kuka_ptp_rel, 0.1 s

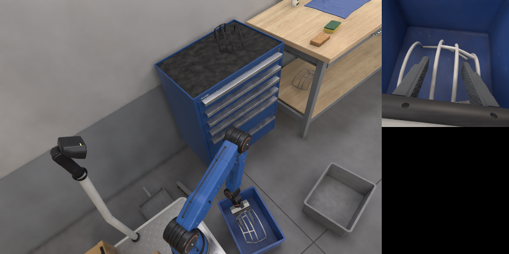R joints -17 67 130 -85 40 34, 665 -130 102, -9 -69 -72, -97 23 -10, 64. Camera 336 -514 1855, 23 61 -76, 81 -55 -20

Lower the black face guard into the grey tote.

PTP_REL {A1 -0.25, A2 -0.80, A3 0.38, A4 0.76, A5 -0.03, A6 -0.67}
